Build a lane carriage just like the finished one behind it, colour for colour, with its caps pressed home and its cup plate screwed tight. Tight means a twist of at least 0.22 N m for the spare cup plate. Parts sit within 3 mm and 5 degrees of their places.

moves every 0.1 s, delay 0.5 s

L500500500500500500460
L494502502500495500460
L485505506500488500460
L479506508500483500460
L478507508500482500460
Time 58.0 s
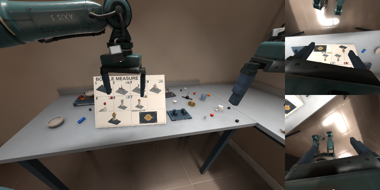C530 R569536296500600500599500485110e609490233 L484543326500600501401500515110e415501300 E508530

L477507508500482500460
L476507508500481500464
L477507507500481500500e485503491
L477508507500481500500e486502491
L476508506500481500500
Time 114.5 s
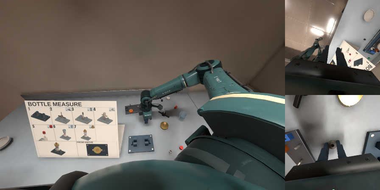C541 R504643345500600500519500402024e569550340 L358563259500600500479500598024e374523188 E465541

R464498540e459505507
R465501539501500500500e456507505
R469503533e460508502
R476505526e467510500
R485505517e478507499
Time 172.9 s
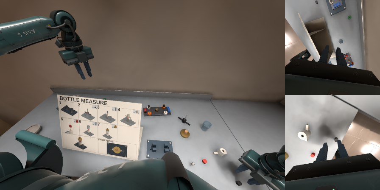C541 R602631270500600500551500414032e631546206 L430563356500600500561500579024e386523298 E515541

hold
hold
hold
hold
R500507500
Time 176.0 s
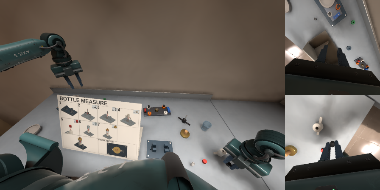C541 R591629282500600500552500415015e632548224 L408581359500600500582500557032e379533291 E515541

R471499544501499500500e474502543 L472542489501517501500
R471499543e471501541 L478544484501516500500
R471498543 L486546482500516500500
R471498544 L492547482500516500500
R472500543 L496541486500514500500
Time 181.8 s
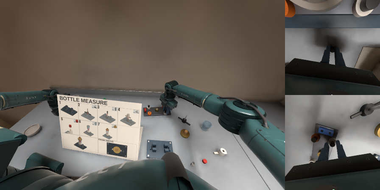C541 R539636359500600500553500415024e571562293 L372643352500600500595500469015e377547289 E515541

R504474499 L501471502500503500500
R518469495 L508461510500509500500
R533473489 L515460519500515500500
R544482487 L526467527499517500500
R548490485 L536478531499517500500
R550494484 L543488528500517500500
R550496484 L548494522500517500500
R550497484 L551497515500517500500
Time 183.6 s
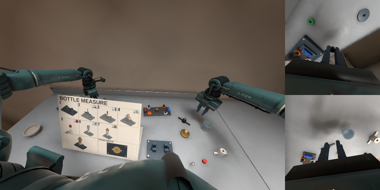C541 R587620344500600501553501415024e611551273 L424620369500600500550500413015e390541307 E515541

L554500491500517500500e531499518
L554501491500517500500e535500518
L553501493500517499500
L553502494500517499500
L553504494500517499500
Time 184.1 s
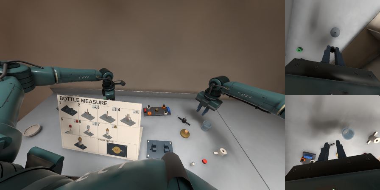C541 R587620344500600500553500415024e611551273 L454620364500600500518500402015e402540316 E515541

L553506495501517499500
L551510496501517500500
L542515498500515500500
L531517499500511499500
L517515500501507499500
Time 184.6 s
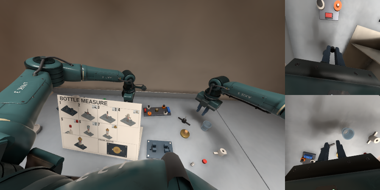C541 R587620344500600500553500415024e611551273 L484620360500600500484500401015e422541325 E515541

L507511500
L502506500
L500504500
hold
L500500500
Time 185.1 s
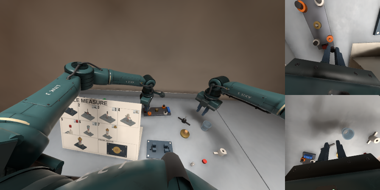C541 R587620344500600500553500415024e611551273 L508627358500600500457500410015e444547328 E515541

hold
hold
hold
L503505503
L506510505
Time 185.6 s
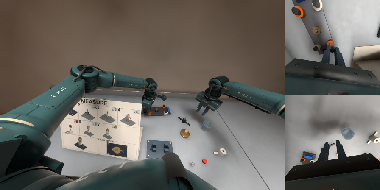C541 R587620344500600500553500415024e611551273 L510630358500600501454501411015e446549328 E515541

L505508503
L502504501
L500504500500500500500
L500505500
L500506500
L500507500
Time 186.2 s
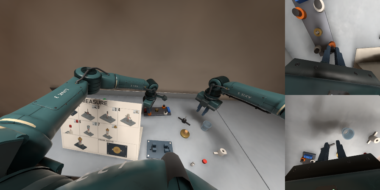C541 R587620344500600500553500415024e611551273 L512633359500600500455500411015e449551328 E515541

L500508500
L500509500
hold
L500509500
hold
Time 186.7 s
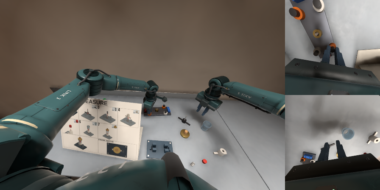C541 R587620344500600500553500415024e611551273 L512635359500600500454500411015e450553328 E515541

hold
L500504500
L500500500
L500499500
hold
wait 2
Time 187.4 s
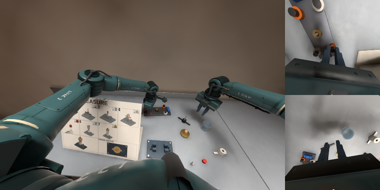C541 R587620344500600501553500415024e611551274 L512636360500600501455501411015e451554328 E515541

L500499500500500500510
L500499500500500500509
L500499500
hold
L500498500
L499486500e498490502
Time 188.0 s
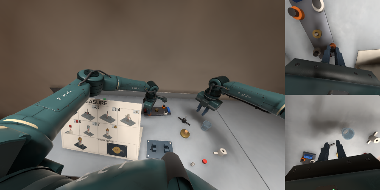C541 R587620344500600500553500416024e611551273 L512636359500600500454500411015e450553328 E515541

L496473501500499500500e491480502
L482468502500496500500
L466469502499494500540
L455477503499494500540
L449487505500494500540
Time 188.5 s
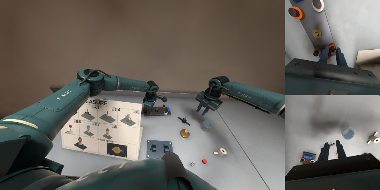C541 R587620344500600500553500415024e611551273 L512635359500600500454500411024e450553328 E515541

L447495505500493500540
L446498505499493500540
L446499506499493501538
L446500506500494501500e463496484
L446500506500494500500e464496482
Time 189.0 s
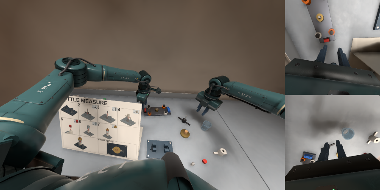C541 R587619344500600500553500415024e611551273 L499620360500600500461500408039e435542328 E515541

L446499507500493500500e468498482
L445500506500493501500
L446500506500493501500
L446500506500494500500
L445500505500494500500
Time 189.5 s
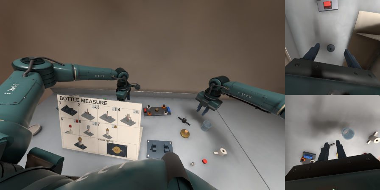C541 R587619344500600500553500416024e611551273 L469618363500600500473500404084e412540321 E515541

L445500503500493501500
L446500502500493501500e483499483
L446500500500493500500
L446500499500493500500
L446500496500494501500
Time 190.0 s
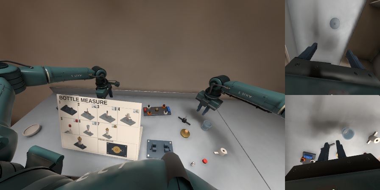C541 R587619344500600500553500416024e611550273 L438617367501600500486501401095e395539310 E515541

L446500493500494501500
L447500490500493500500
L447500488500493500500
L448500484500493501500
L450500481500493501500
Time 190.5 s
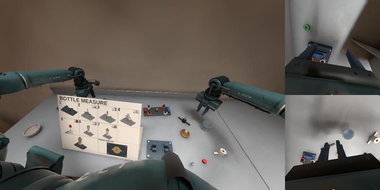C541 R587620344500600500553500415024e611551273 L408618368501600500499500400095e385541300 E515541

L450500478500494500500
L451500476500494500500
L453500473500493501500
L455500471500493501500
L456502469500493500500
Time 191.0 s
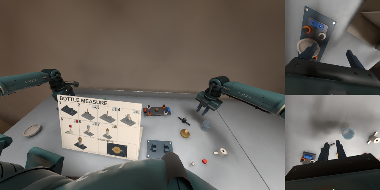C541 R587620344500600500553500415024e611551273 L378618362500600500512500401095e377543290 E515541

L457505468500493500500
L459512467500494500500
L464519469500494500500
L474526477500494501500
L484528486500496501500
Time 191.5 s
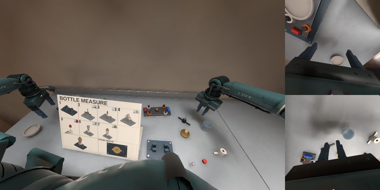C541 R587620344500600500553500415024e611551273 L351618348500600500525500403095e372544278 E515541

L492521493500498500500
L497513497
L500507499
L500503500
hold
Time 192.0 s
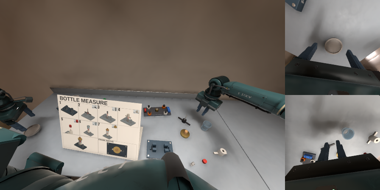C541 R587619344500600500553500415024e611551273 L331627332500600501537500407095e370545274 E515541

L500501500
hold
hold
hold
L500508498
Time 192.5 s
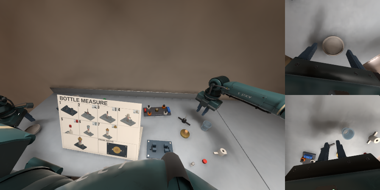C541 R587620344500600500553500415024e611551273 L329634330500600501538500408095e372546277 E515541

L499517496
L498518497
L499514499
L500508500
hold
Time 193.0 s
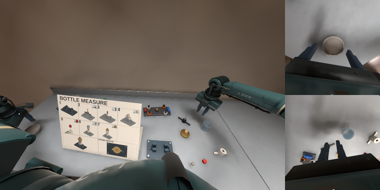C541 R587620344500600500553500415024e611551273 L329635330500600501538500408095e372546278 E515541

hold
L500500500500499500473
hold
hold
hold
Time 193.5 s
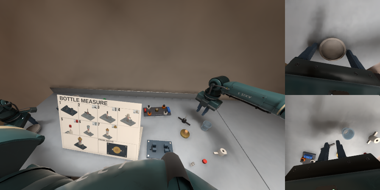C541 R587620344500600500553500415024e611551273 L329642329500600501538500408095e374549282 E515541

hold
hold
hold
hold
L500486500
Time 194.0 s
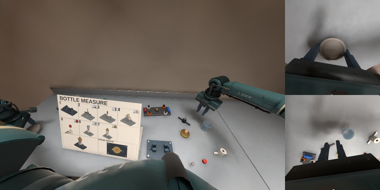C541 R587620344500600500553500415024e611551273 L329642329500600501539500408077e374549282 E515541

L501471502500498500500
L506460506500492500500
L512454512499488500500
L520459522499486500500
L528469530500485500500
L535481534500486500500
L539489535500486500500
L542494534500486500500
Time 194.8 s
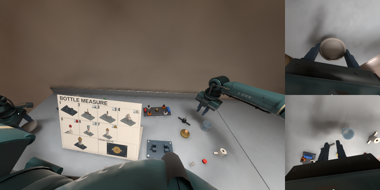C541 R587620344500600500553500415024e611551273 L330631330500600501544500410077e371546275 E515541

L544497532500486500500
L546498529500486499500
L547498527500486499500
L548498525500486500500
L549498522500486500500
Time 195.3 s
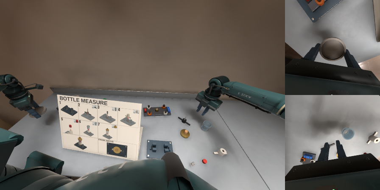C541 R587620344500600500553500415024e611551273 L343616343500600500564500423077e371544277 E515541

L550498519501485500500
L551498517501485500500
L552498514500486500500
L552499512500486500500
L553499510500486499500
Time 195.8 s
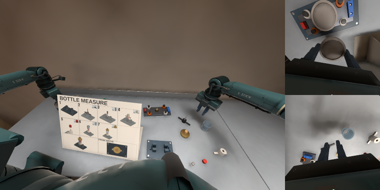C541 R587620344500600500553500415024e611551273 L371614361500600500584500446077e376544288 E515541

L554498508500486499500e516497521
L553498506500485500500
L553499505500485500500
L554500503500486500500
L554499501500486500500
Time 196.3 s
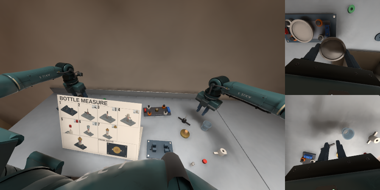C541 R587620344500600500553500415024e611551273 L400613370499600500596501471077e383544298 E515541

L554499500500486500500
L554500500500486499500e526498520
L554501499500485499500
L553500498500485500500
L553501497500486500500
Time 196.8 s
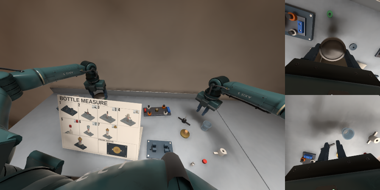C541 R587620344500600500553500415024e611551273 L430612373500600500600500498077e393544309 E515541

L554502497500486500500
L554502497500486500500
L553502496500486500500
L553502495500486500500
L554503496500486500500
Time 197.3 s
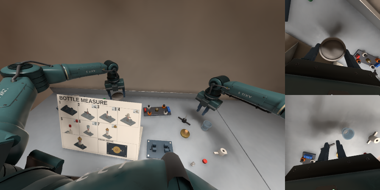C541 R587619344500600500553500415024e611551273 L460612372500600500597500526077e409543320 E515541

L554504496501486499500
L553506496501486499500
L551511496500486500500
L548517496500486500500
L537522497501488500500
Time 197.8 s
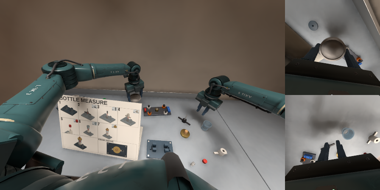C541 R587619344500600500553500415024e611551273 L490613370499600500586501551077e431545327 E515541

L524524498501491500500
L512519499500494500500
L504512500
L501507500
L500504500
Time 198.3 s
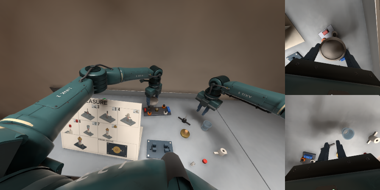C541 R587619344500600500553500415024e611551273 L519618368500600499569500573077e458550327 E515541

hold
hold
hold
hold
hold
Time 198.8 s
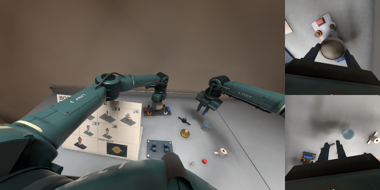C541 R587619344500600500553500415024e611551273 L526627367500600500561500579077e467556324 E515541

L501504499
L501508499
L500507499
L500504500
L499503500
L500504500
L500504500
L500504500
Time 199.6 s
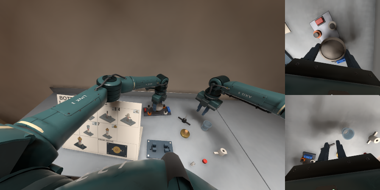C541 R587619344500600500553500415024e611551273 L526630367500600500561500579077e468557324 E515541

hold
hold
hold
L500501500
L500502500499503500500
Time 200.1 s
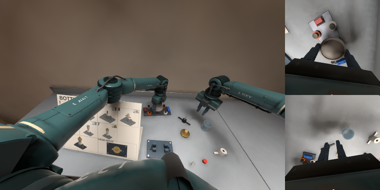C541 R587619344500600500553500415024e611551273 L526632367500600500561500579077e469558323 E515541

L500502500499522500500
L500502500499542500500
L500502500499551500500
L500502500499553500500
L500502500499553500500
L500502501500554500500
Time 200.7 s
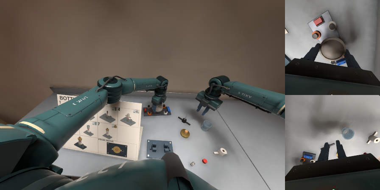C541 R587619344500600500553500415024e611551273 L526632367500600501563500578077e469558323 E515541

L501502501500553500500
L501502501499553499500
L501502500500553499500
L501502500500553499500
L501502500499553499500
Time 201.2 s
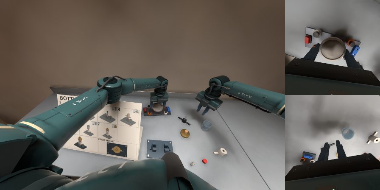C541 R587619344500600500553500415024e611551273 L526632367500600500600500498077e468559323 E515541

L502502500499553499500
L502502500499554499500
L502502500499554499500
L502502499499553499500
L502502499499553499500
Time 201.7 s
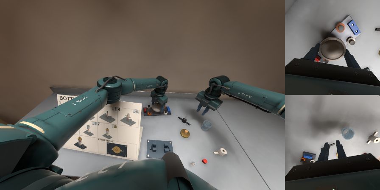C541 R587619344500600500553500415024e611551273 L526632367499600500551501414077e468559323 E515541

L502502499499553499500
L502502499499553499500
L501502499499553499500
L501502498498553499500
L501502498498554500500
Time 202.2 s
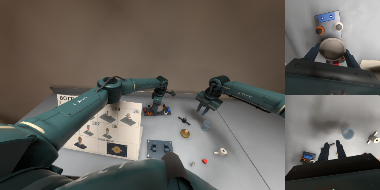C541 R587619344500600500553500415024e611551273 L526632367499600501454501411077e468559323 E515541

L501502498499554500500
L501502498499553500500
L500502498499549500500
L500502498499531500500
L500502499499511500500
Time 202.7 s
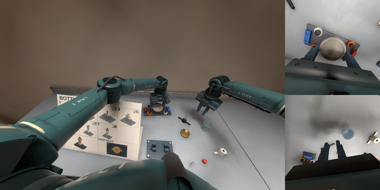C541 R587619344500600500553500415024e611551273 L526632367500600501402500481077e468559323 E515541

hold
hold
L500502499499500500511
hold
hold
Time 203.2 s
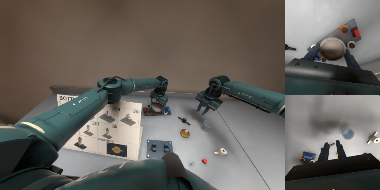C541 R587619344500600500553500415024e611551273 L526632367500600501429499570077e468559323 E515541

hold
L500500499500497500500
L500500499500479500500
L500500500500459500500
L500500500500451500500
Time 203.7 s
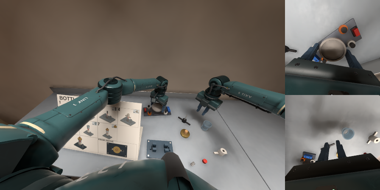C541 R587619344500600500553500415024e611551273 L526633367500600500430500571086e469559323 E515541

L500500500500450500500
L500500500500449501500
L500500500500449501500
L500500500500450500500e501496501
L500500500500450500500
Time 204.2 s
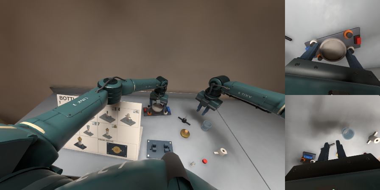C541 R587619344500600500553500415024e611551273 L526633367500600500407500536088e468559323 E515541

L500499500500449500500
L500500500500449500500
L500500501500449500500
L500500500500450500500
L500500499500450500500
